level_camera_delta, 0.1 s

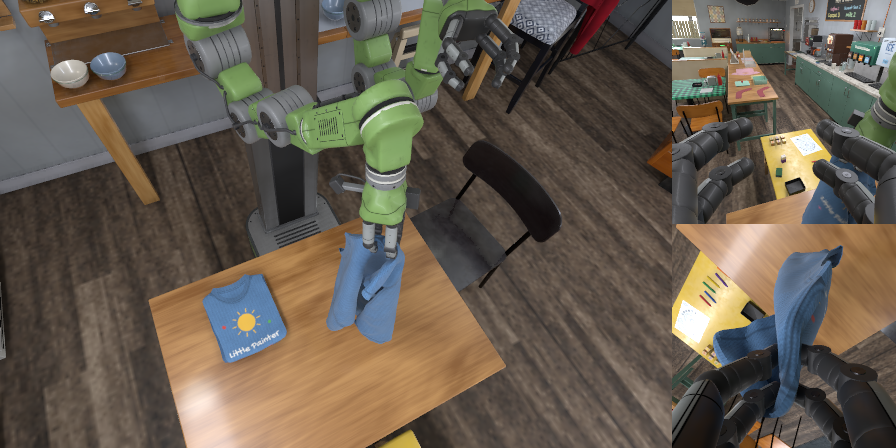R 124 601 308, 13 95 -27, 33 21 92, 0, tips 17 -5 148, 18 9 148, -18 8 148, -18 -7 148. L 265 403 524, 15 22 -96, -99 0 -15, 50, tips 19 33 147, 18 -33 147, -18 -33 147, -18 33 146. Base. Camera 1205, 6 86 50, 100 -6 0

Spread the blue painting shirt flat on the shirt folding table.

R500501501499486504500t501530481i500457470m500459471r500540471 L500500500500500500501t500500500i500500500m500500500r500500500 B500500500
